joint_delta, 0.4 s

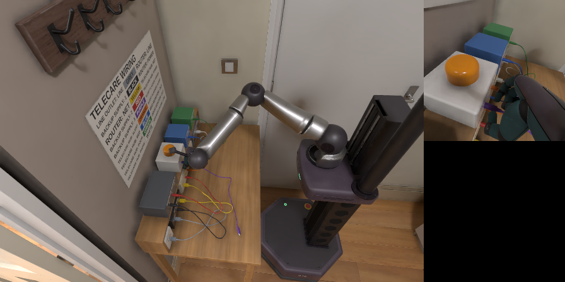R joints 22 72 67 83 73 -92 -21, 669 26 959, 43 0 -90, -1 -100 0, 9, tips 18 30 106, 18 65 108, 6 44 73, -10 41 63, -22 40 57. Torso joints 732. Base. Camera 394 685 1845, 14 -67 -73, -99 -13 -6

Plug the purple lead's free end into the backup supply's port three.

R614438544799415596493501t500500500i500500500m500500501r500500502l501500502
